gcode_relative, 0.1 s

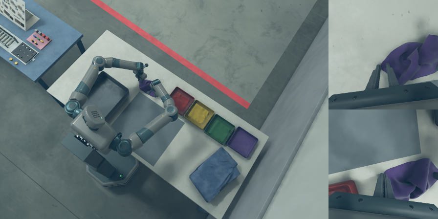R 663 -74 813, 0 1 -100, 36 93 1, 1. L 701 131 814, 0 0 -100, -3 -100 0, 22. Base. Camera -92 -597 2976, 30 16 -94, 59 -81 5

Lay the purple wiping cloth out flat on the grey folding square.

T1 G91 G1 X0.0 Y0.0 Z0.0 A0.0 B0.0 C0.0 S2.6
T2 G91 G1 X0.3 Y-0.5 Z4.4 A-0.1 B-0.2 C0.0 S22.0
